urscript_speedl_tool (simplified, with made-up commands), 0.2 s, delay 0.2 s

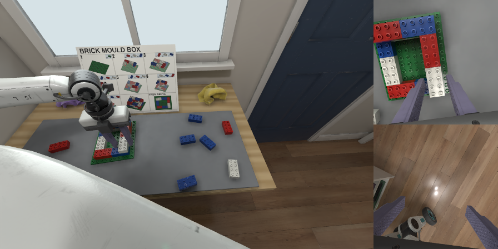R 539 409 -77, 0 100 0, 39 0 -92, 128. L -245 471 292, 0 100 0, 98 0 17, 45. Base. Head 22 51. Camera 530, 0 78 63, 100 0 0

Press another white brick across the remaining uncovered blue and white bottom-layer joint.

right: speedl(in_tool([0.000, 0.000, 0.000, 0.00, 0.00, 0.00]), a=5)
right: rq_move(0)
left: speedl(in_tool([-0.083, 0.199, -0.075, -0.02, 0.01, 0.11]), a=5)
left: rq_move(164)
set_base([0.000, 0.000, 0.00])
set_head([0.00, 0.00])
